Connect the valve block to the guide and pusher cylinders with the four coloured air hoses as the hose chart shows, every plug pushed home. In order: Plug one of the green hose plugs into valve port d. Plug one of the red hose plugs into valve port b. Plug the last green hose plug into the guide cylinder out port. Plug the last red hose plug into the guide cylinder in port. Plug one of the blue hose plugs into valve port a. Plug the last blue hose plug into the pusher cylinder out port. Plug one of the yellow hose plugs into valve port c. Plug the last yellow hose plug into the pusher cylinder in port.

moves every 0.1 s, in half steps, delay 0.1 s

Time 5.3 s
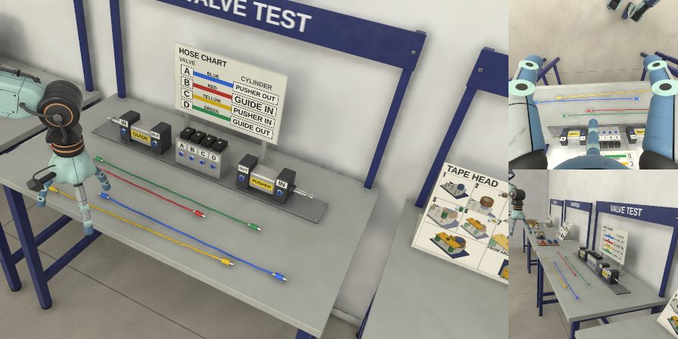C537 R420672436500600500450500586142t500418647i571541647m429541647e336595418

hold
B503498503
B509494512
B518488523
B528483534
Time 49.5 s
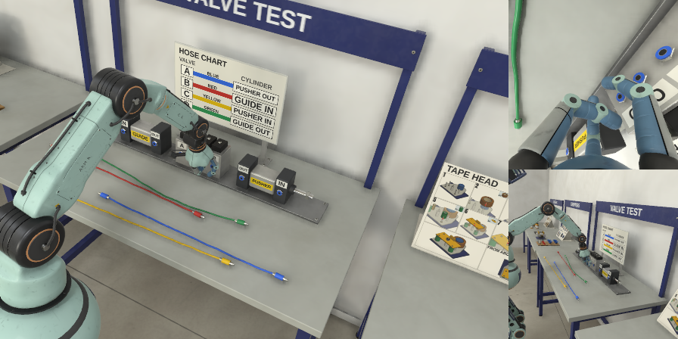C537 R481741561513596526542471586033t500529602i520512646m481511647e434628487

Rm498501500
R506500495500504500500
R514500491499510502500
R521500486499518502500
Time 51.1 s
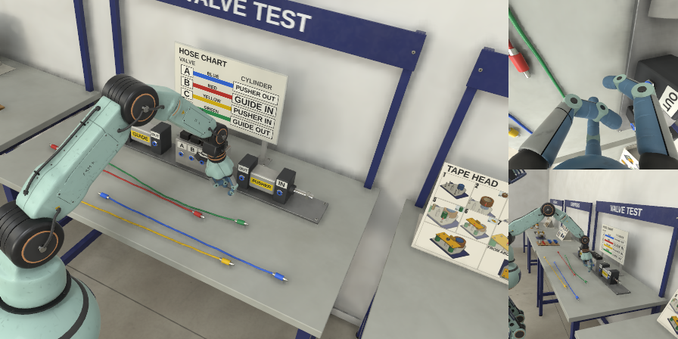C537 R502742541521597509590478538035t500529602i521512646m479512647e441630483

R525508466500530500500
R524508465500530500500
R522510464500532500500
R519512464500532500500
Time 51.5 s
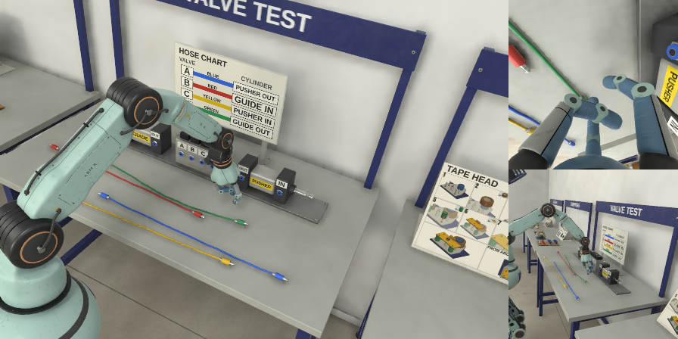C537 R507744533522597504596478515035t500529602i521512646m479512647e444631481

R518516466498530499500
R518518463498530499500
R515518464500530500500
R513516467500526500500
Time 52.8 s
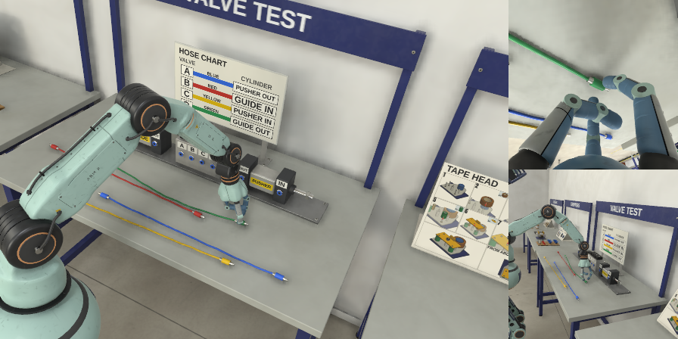C537 R513751519522597495595478478035t500529602i521512646m479512647e449634479

R499512502500510500500
R499514502500512500500
R500514503500510500500
R500510503500506500500
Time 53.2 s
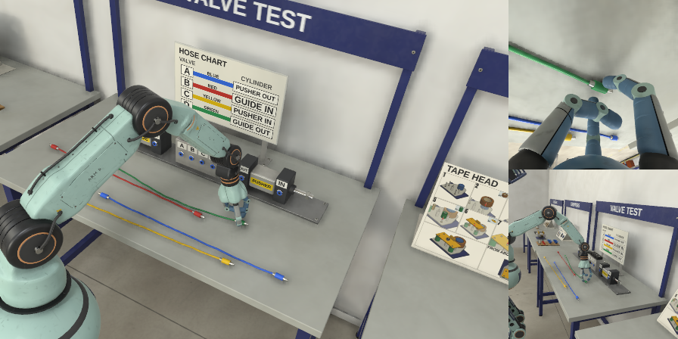C537 R513753520521597493593478470035t500529602i521512646m479512647e450636481

R502506501500504500500
R500502500500504500500
hold
R500500500
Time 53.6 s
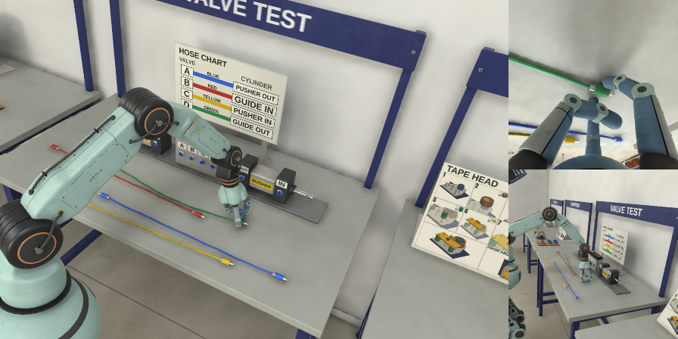C537 R513754520521597493592478467035t500529602i521512646m479512647e450637481

hold
Ri497498501m503498501
hold
hold
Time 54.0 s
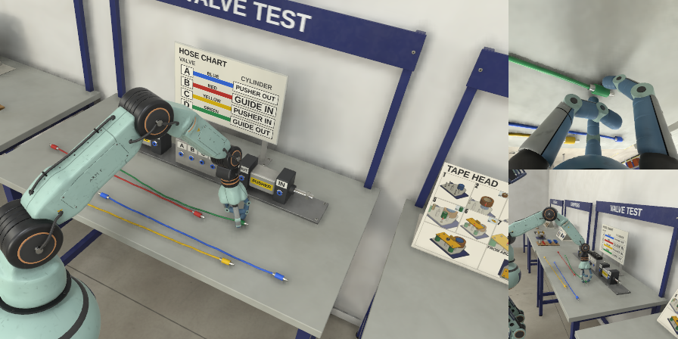C537 R513755520521597493592478467033t500529602i519511647m481511648e450637481

Ri497498500m503498500
Ri497498500m503498500
Ri497498500m503498500
Ri497498500m503498500
Ri497498500m503498500
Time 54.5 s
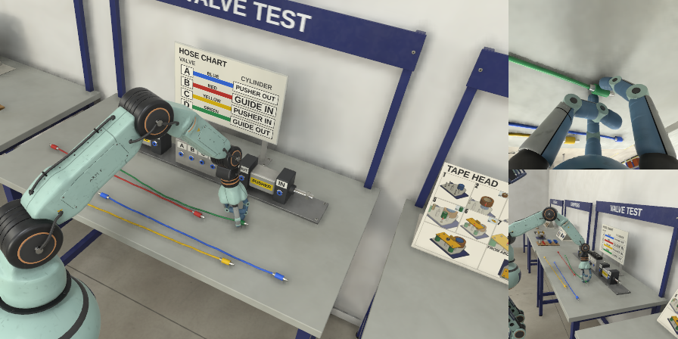C537 R513755520521597493592478467027t500529602i516509647m484509648e450637481

Ri497498501m504498500
Ri497499500
Ri496499500m505498499
Ri495499499m505498498
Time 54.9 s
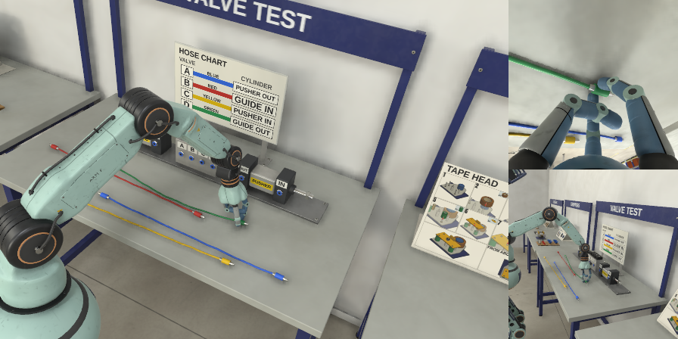C537 R513754520521597493592478467025t500529602i515508649m486508649e450637481

hold
hold
hold
hold
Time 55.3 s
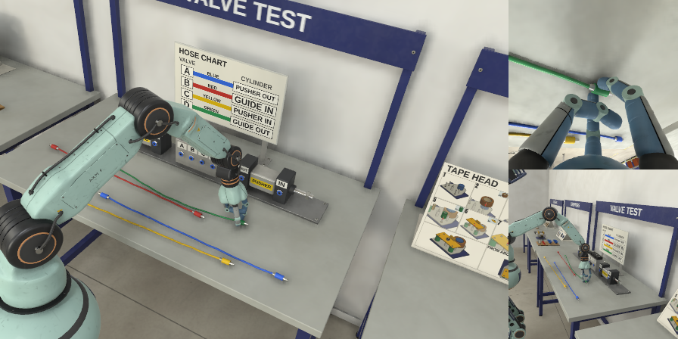C537 R513754520521597493592478467024t500529602i514508649m487507648e450637481

hold
hold
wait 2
R500498500
R500492500
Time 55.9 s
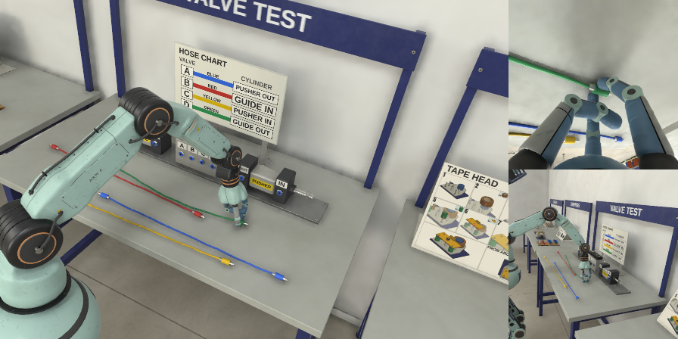C537 R513754520521597493592478467024t500529602i514508649m487507648e450637481

R500484500
R500478500
R500476503500496500500
R499476504500494500500
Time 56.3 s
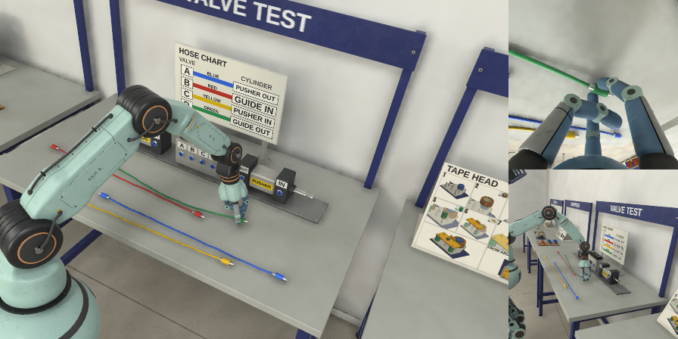C537 R513750520521597493592478468024t500529602i514508649m486507648e449634480

R497476508500492500500
R497476510500490500500
R499478512500490500500
R500484510500490500500
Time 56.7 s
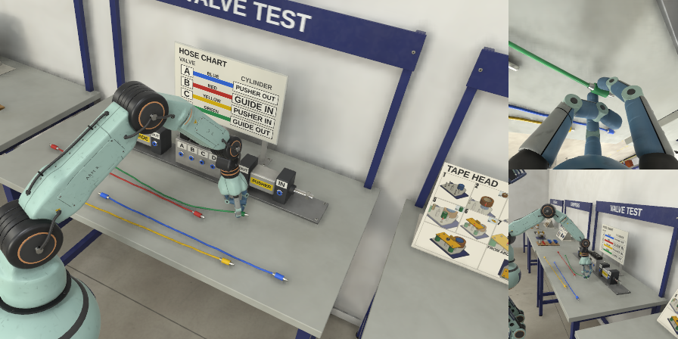C537 R513745522522597495594478475024t500529602i514508649m486507648e447632479

R500488507500492500500
R499492504500494500500
hold
hold
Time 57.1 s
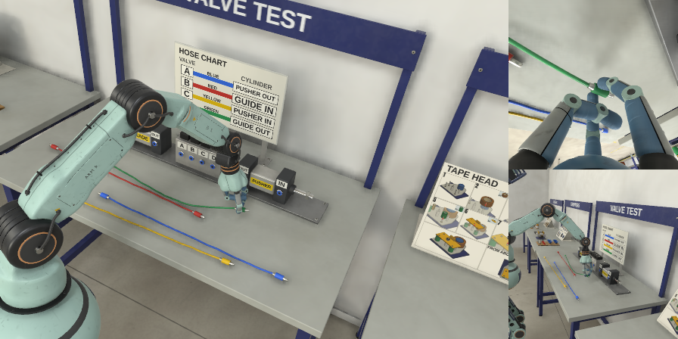C537 R512743523522597496595477479024t500529602i514508649m487507648e446631479

R500500500
hold
hold
R496500505500496500500
R494498508500492500500
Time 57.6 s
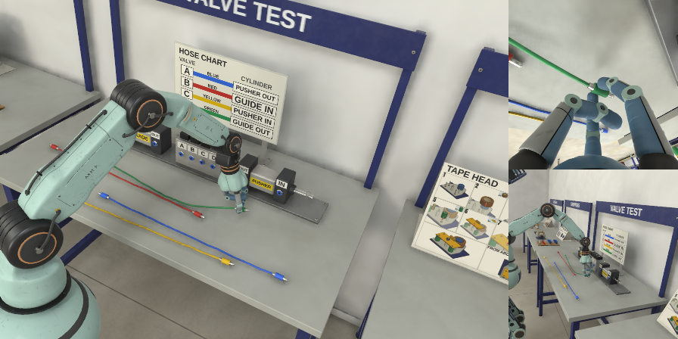C537 R512743523522597496595477480024t500529602i514508649m486507648e446631479

R489498514500486500500
R484496518500482500500
R482496521500478500500
R479496522500476500500
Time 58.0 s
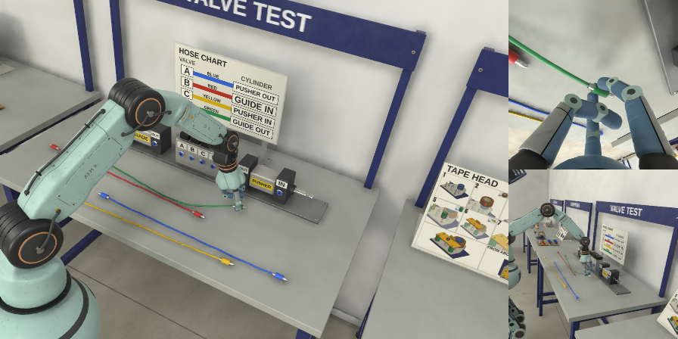C537 R510742527523597498597477491024t500529602i514508649m487507648e444630480

R479498522500476500500
R479498522500474500500
R479496522500474500500
R479494522500476500500
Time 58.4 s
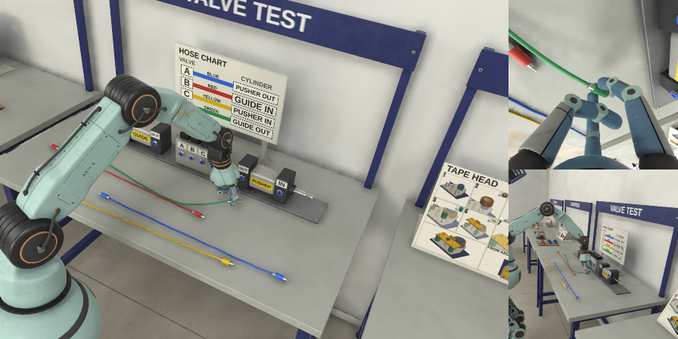C537 R505742532523597502597477510024t500529602i514508649m487507648e442628481

R480496523500476500500
R480496523500476500500
R481496518500478500500
R485498514502482501500
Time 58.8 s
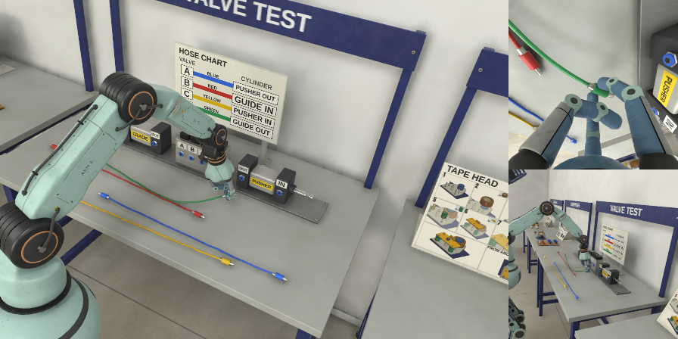C537 R500741537522597506593477527024t500529602i514508649m487507648e439627482

R490500510502488501500
R493500510500490500500
hold
hold
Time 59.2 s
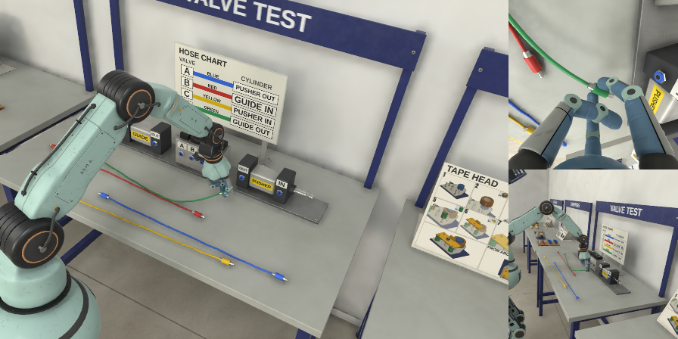C537 R498741539521597509590477536024t500529602i514508649m487507648e439627482

hold
hold
Rt500496509
Rt500491517
Rt500492516
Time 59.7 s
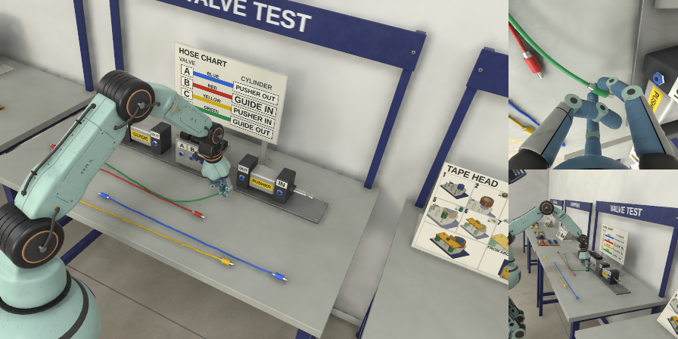C537 R498741539521597509590477536022t500527607i514508649m487507648e439627482

Rt500494511
Rt500497506
hold
Rt500501500
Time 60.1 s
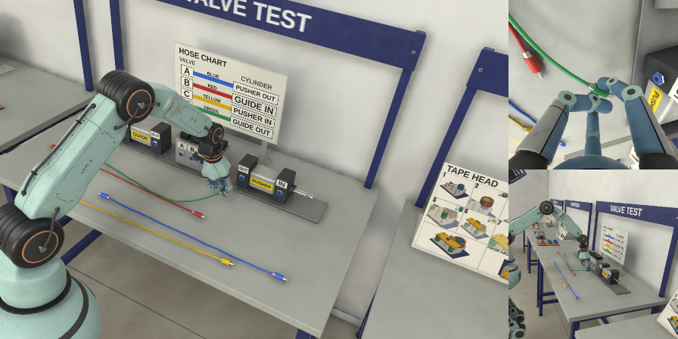C537 R498741539521597509590477536017t500519622i514508649m487507648e439627482

hold
hold
R496500505499496502500
R492500511499490502500
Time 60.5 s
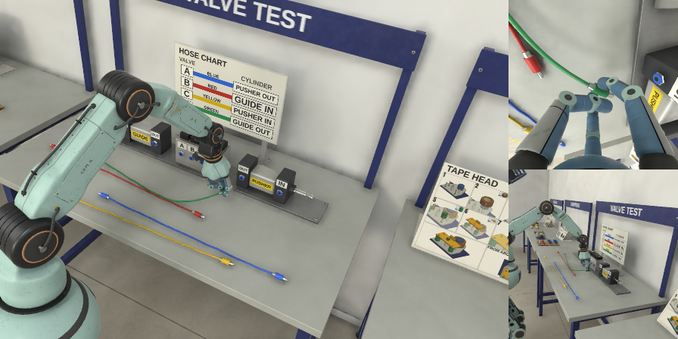C537 R498741539521597509590477537018t500520621i514508649m487507648e439627482

R488500516499484502500
R486500519498480503500
R484500525496476505500
R481500528498474503500
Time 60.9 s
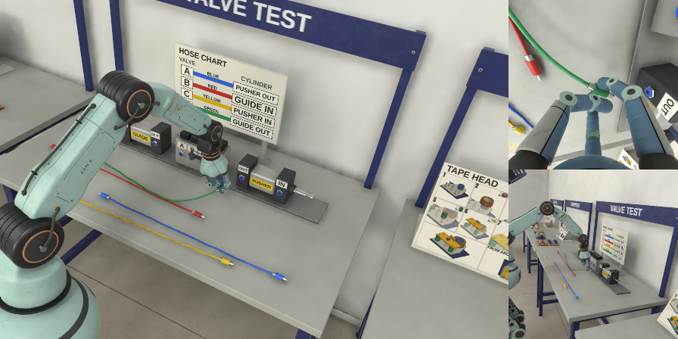C537 R495741544517598510584480550018t500520621i514508649m487507648e438628484

R481500528498472503500
R481498531498472503500
R480498533496472505500
R481500531496472505500
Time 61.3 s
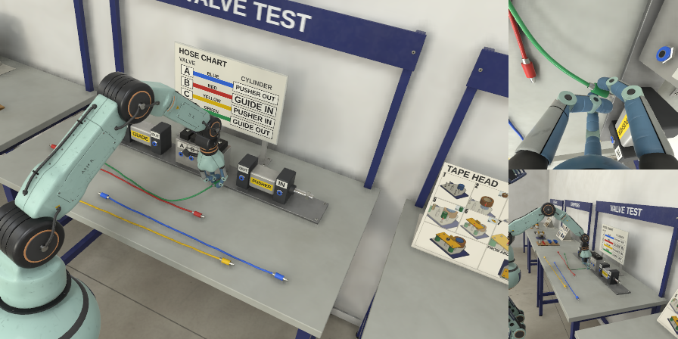C537 R490740551513599510572484568018t500520621i514508649m487507648e438631487

R483502530498474503500
R481502531498472503500
R480502530498472503500
R480500530498474503500
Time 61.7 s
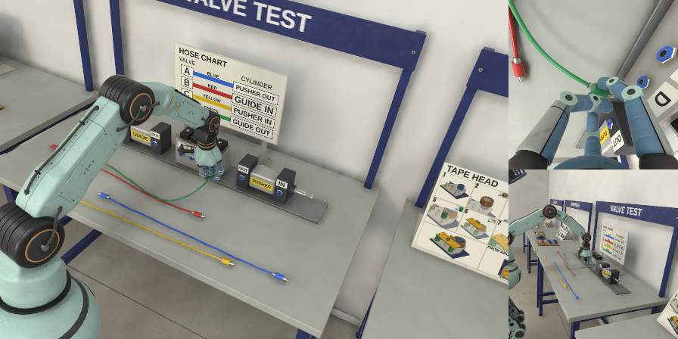C537 R486741557508599510556487582018t500520621i514508649m487507648e437634490

R484498528498478503500
R486500522498480503500
R491500516499484502500
R494500511499490502500
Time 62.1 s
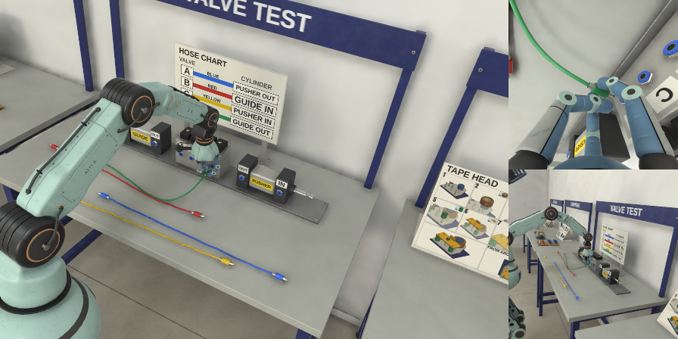C537 R483741562505599510543489589018t500520621i514508649m487507648e437637493

hold
R499500502
hold
hold
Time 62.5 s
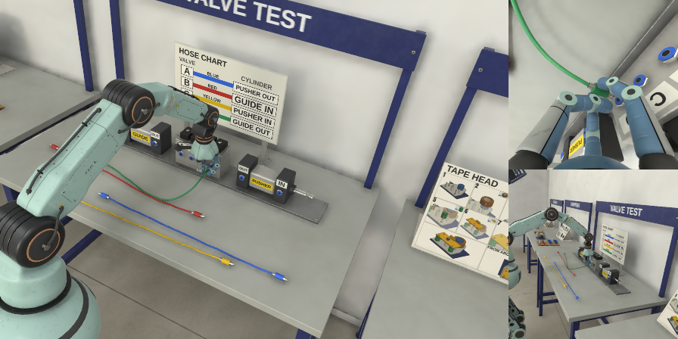C537 R482741563504599509542490590018t500520621i514508649m487507648e437638493

hold
hold
hold
hold
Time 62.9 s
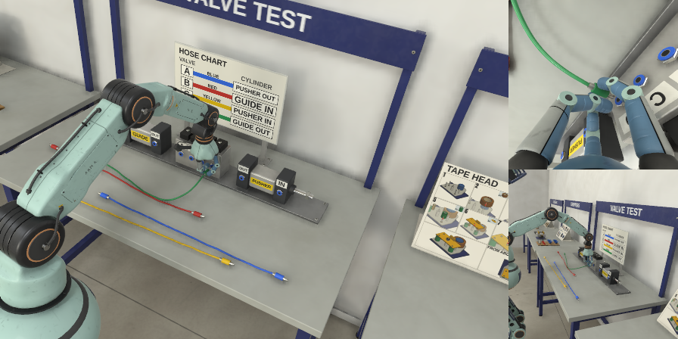C537 R482741563504599509542490590018t500520621i514508649m487507648e437638493

hold
hold
Rt500499501
Rt500499502
